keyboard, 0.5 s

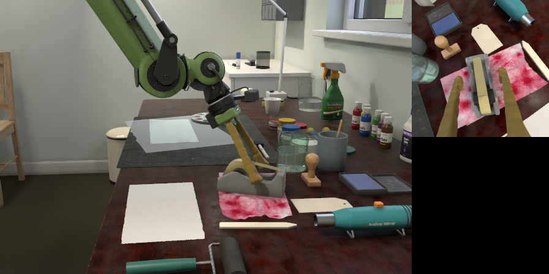R 121 334 912, 49 86 -15, -28 -1 -96, 88. Camera 386, 0 27 96, 100 0 0

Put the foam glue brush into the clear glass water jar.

> a7 r81 w26 i4 e6 j3 x10
